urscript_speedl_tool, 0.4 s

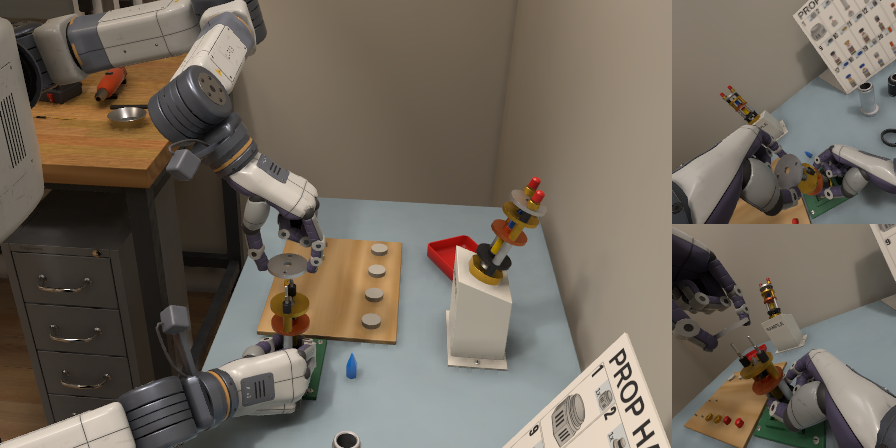R -57 611 744, 15 36 92, 99 -12 -12, 7, tips 22 31 124, 17 63 125, 6 43 72, -10 40 64, -21 39 58. L -57 485 751, 2 100 0, -99 2 11, 28, tips 15 -17 124, 15 -77 125, 6 -45 63, -10 -43 56, -22 -42 51. Base. Camera 1475, 0 50 87, 100 -1 0

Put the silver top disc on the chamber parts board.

speedl(in_tool([0.000, 0.000, 0.000, 0.00, 0.00, 0.00]), a=5) # right
rq_move(233) # right
set_thumb([0.000, 0.000, 0.000]) # right
set_index([0.000, 0.000, 0.000]) # right
set_middle([0.000, 0.000, 0.000]) # right
set_ring([0.000, 0.000, 0.000]) # right
set_little([0.000, 0.000, 0.000]) # right
speedl(in_tool([-0.076, -0.034, -0.036, 0.00, 0.00, 0.00]), a=5) # left
rq_move(220) # left
set_thumb([0.000, 0.000, 0.000]) # left
set_index([0.000, 0.000, 0.000]) # left
set_middle([0.000, 0.000, 0.000]) # left
set_ring([0.000, 0.000, 0.000]) # left
set_little([0.000, 0.000, 0.000]) # left
set_base([0.000, 0.000, 0.000])
